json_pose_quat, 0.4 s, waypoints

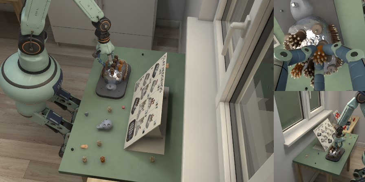R 309 77 120, 9 -12 -99, -61 78 -15, 13, tips 0 -13 145, 14 7 146, -13 7 146. Base. Camera 583 -963 1210, -7 62 -78, 99 13 2
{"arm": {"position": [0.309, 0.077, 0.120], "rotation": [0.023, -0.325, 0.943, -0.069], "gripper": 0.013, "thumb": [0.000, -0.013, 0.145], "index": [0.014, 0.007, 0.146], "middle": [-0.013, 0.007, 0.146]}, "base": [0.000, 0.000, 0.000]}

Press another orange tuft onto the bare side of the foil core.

{"arm": {"position": [0.308, 0.077, 0.115], "gripper": 0.000, "thumb": [0.000, 0.002, 0.137], "index": [-0.010, -0.004, 0.130], "middle": [0.010, -0.004, 0.130]}}
